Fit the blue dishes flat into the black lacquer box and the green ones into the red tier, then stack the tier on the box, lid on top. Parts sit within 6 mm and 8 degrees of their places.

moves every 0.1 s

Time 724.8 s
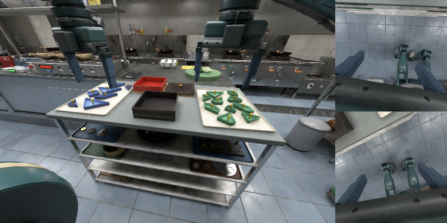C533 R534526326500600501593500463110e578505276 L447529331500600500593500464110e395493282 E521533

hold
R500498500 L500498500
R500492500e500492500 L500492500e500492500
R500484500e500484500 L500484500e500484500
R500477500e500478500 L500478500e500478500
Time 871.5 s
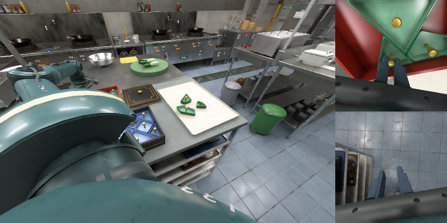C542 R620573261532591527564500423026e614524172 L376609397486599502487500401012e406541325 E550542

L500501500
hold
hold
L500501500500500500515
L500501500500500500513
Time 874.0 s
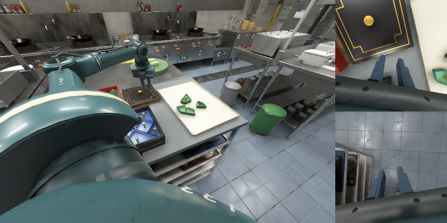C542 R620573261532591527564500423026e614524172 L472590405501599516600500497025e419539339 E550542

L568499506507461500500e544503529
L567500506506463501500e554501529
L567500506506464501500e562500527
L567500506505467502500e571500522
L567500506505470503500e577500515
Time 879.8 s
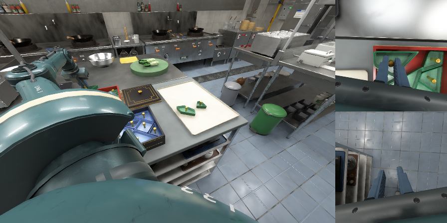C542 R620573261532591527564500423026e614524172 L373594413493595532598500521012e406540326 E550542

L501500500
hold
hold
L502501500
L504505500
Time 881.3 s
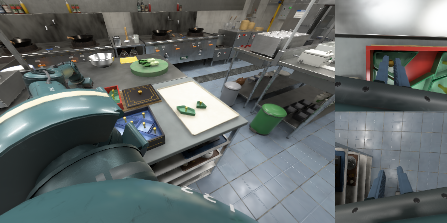C542 R620573261532591527564500423026e614524172 L373609414494594532598499521012e409545329 E550542

hold
L498501500
L498501501500499500500
L498501501
L499501500500499501514
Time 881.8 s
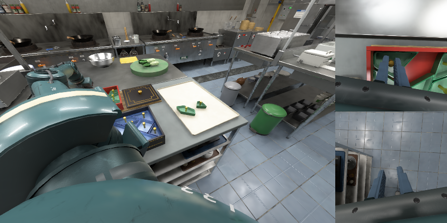C542 R620573261532591527564500423026e614524172 L373609414494595532598499521012e410545330 E550542

L499501500500500501513
hold
hold
L500497500
L500484500
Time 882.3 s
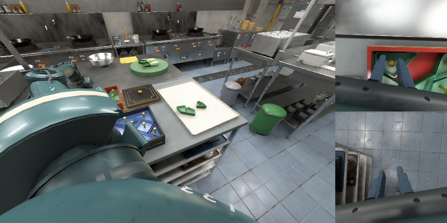C542 R620573261532591527564500423026e614524172 L373608414493595532598500521025e410545330 E550542

L500470500
L508463499499500500500e491495489
L524465496499501499500e483494481
L539469493498502499500e482493477
L553482489496504500500e486494480
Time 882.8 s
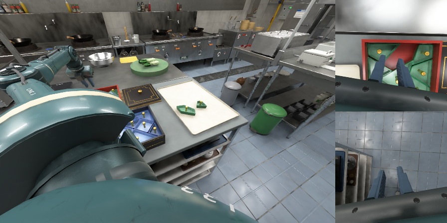C542 R620573261532591527564500423026e614524172 L384590411494595530598500519025e403540322 E550542

L565494488495506499500e491498487
L570501487493507498500e497499496
L570501486492508498500e501499502
L570501485492509498500e505499508
L569501485491509499500e509499513
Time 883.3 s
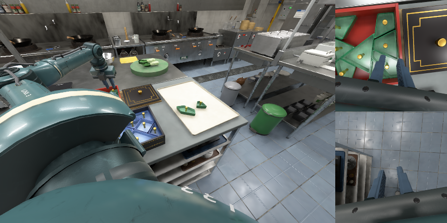C542 R620573261532591527564500423026e614524172 L419590404498598519600500506025e402540320 E550542

L571501486490509499500e514499519
L570501486490509499500
L569501486490510499500
L569501486490510500500
L569501486491510501500
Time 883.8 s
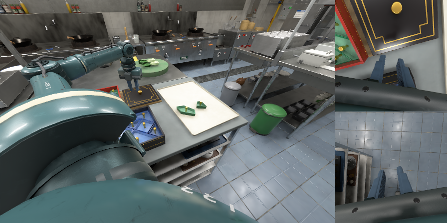C542 R620573261532591527564500423026e614524172 L452590398500600503600500490025e412539332 E550542

L569500486491510501500
L567500486491509501500
L568500486491509501500
L568500486492508502500
Re500501500 L568500486493508502500e552497524
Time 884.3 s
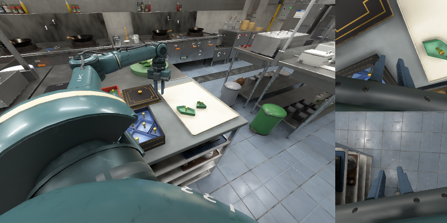C542 R620573261532591527564500423026e614524172 L491590389495599487596501473025e433539347 E550542

L567500487493508502500e556495520
L567500488494507501500
L565506487495506501500
L558514488496505501500
L538523493
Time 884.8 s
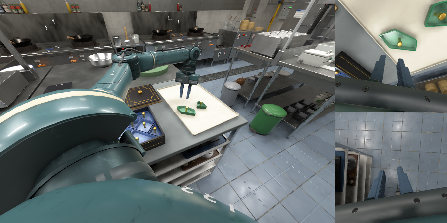C542 R620573261532591527564500423026e614524172 L524594383490597478592501461025e463539354 E550542

L518527497
L505519499
L501507500500500500500
hold
hold
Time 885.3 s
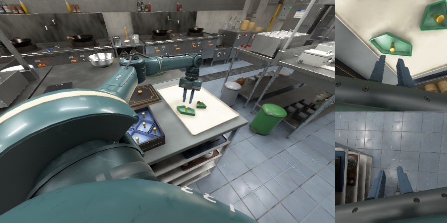C542 R620573261532591527564500423026e614525172 L527600382490597478592501462025e468542354 E550542

L500511501
L500523501500500499500
L500527501
L500523501e502505499
L500515500
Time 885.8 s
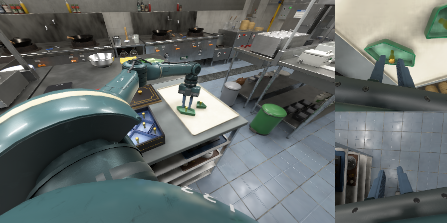C542 R620574261532591527564500423026e614525172 L527611382491597477592500461025e469546354 E550542

L500507500501500500475
hold
hold
hold
L500496500
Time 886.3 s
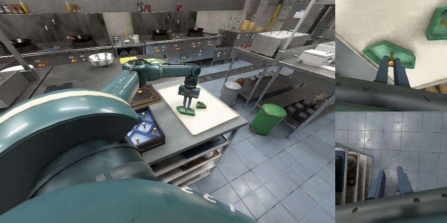C542 R620574260532591527564500423026e614525172 L527612382491597478592500461013e469546354 E550542

L500481500
L498463501
L486451503500501500500
L471451507500504500500
L454466511499510500500
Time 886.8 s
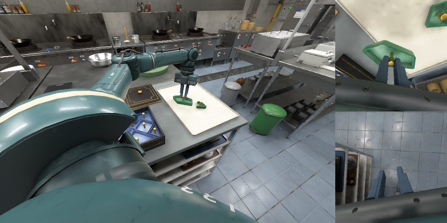C542 R620574261532591527564500423026e614525172 L518592385490597479591500458012e463540354 E550542

L441485514499515500500
L435497516500519500500
L433500516501522501500
L434501515500524501500
L434500516500525501500
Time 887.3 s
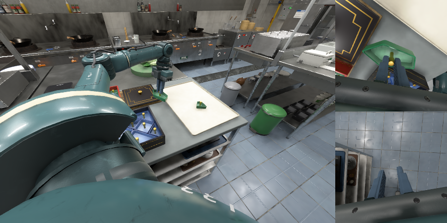C542 R620574261532591527564500423026e614525172 L484590393483597483568500427012e441539350 E550542

L433500517501526500500
L434500516501527500500
L435500516501529501500
L435500517501529501500
L434500517500529501500
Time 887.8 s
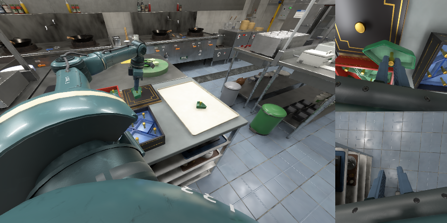C542 R620574261532591527564500423026e614525172 L453590401478597493530500405012e423539341 E550542

L434500516500528501500
L434500516501527501500e479503483
Re501503500 L433499517501526501500e482505485
L433499517501525501500
L434499517501524501500
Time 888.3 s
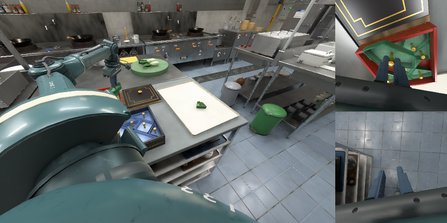C542 R620573260532591527564500423026e614525172 L415590411477597505478500402012e414540334 E550542

L434500516501521501500
L439501516501518501500
L453507513501512501500
L470511509500507501500
L486508505500503501500
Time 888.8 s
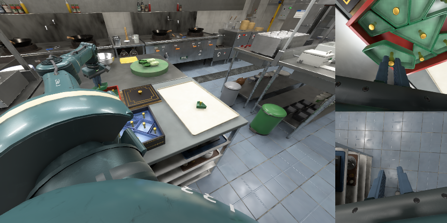C542 R620573260532591527564500423026e614525172 L390594416479597510456500410012e417539336 E550542

L496503502
hold
hold
L502502497
L502505495499501501500
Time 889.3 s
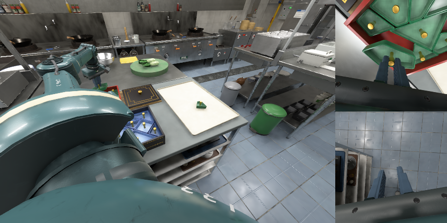C542 R620574260532591527564500423026e614525172 L390594416479597511456500410012e417540336 E550542

L501512496
L501518499
L501519500
L500516500
L500514500
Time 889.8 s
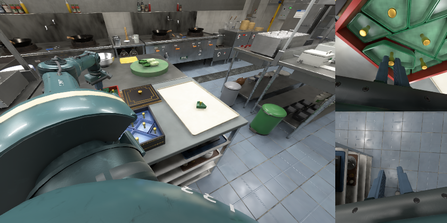C542 R620573261532591527564500423026e614525172 L390603415478597510455499411012e416540336 E550542

L500513500
L501513501
L501511502
L500508502
L500505501
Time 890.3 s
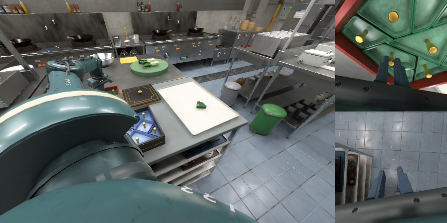C542 R620573260532591527564500423026e614525172 L391609416478597510455499411012e419541338 E550542

L500503500
L500501500
hold
hold
L499501501
hold
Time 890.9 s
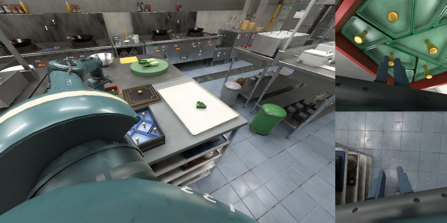C542 R620574261532591527564500423026e614525172 L391609416478597510455499411012e419541339 E550542

L499500502
L499500501501500500514
L499501501500500500513
L500501500
hold
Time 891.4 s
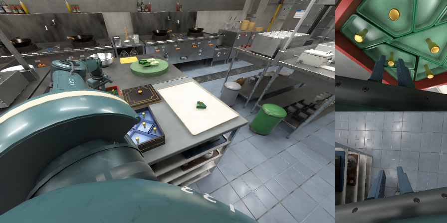C542 R620573260532591527564500423026e614525172 L391610417478597510455499411025e420541339 E550542

L500496500
L500481500
L503465500
L517457498500498499500
L533460496500496499500
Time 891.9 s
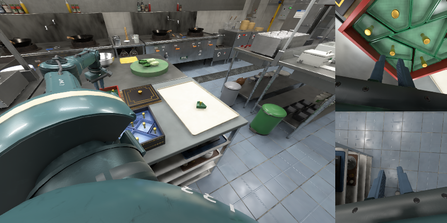C542 R620573261532591527564500423026e614525172 L393597416479597510456499410025e417540336 E550542

L550474494499494498500
L560491492499492497500
L566500491498490496500
L567501491498489495500
L568500491498488495500
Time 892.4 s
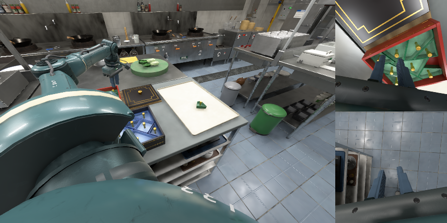C542 R620573261532591527564500423026e614525172 L423590412482598506470500405025e416539336 E550542

L568501491498487494500
L568501491498486494500
L566501491498486494500
L567500492499486494500
L566500492499485494500
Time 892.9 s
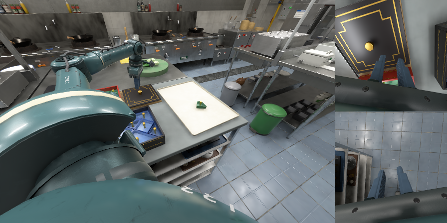C542 R620573261532591527564500423026e614525172 L458590408491600501495500400025e425539342 E550542

Re500501500 L566500492500485494500e524496514
L565500492500485494500
L565499492500485493500
L565500492500485494500
L566500492501486494500
